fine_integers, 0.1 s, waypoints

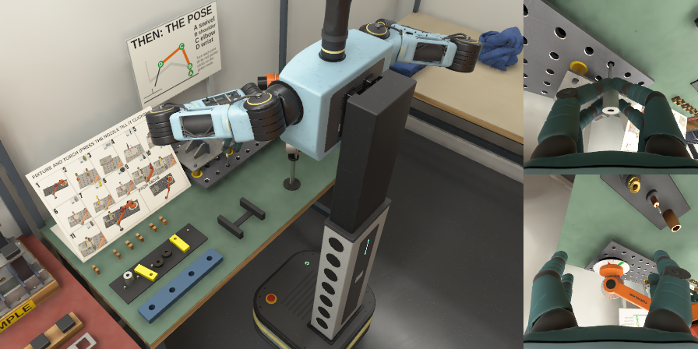R 251 -419 1041, 41 29 -87, -58 81 0, 112, tips 19 -66 131, 19 66 131, -19 66 131, -19 -66 131. L 340 110 977, 30 22 -93, -60 80 0, 0, tips 19 7 126, 19 -3 125, -19 -15 130, -19 15 130. Base. Camera -520 880 1987, 48 -52 -70, -74 -68 -1
25134,-41925,104090,-8078,25086,2160,11170,1857,-6590,13114,1857,6579,13117,-1857,6575,13119,-1857,-6576,13119,34011,10984,97691,-8730,26376,1623,0,1870,713,12648,1857,-294,12525,-1857,-1493,12999,-1857,1541,13005,0,0,0

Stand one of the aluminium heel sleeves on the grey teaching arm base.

25160,-41983,104058,-8083,25083,2143,11170,1857,-6583,13116,1857,6567,13123,-1857,6567,13123,-1857,-6567,13123,33963,10970,96527,-8721,26371,1618,0,1870,-511,11973,1857,1618,11284,-1857,1956,10893,-1857,-1830,10846,-43,-32,-1
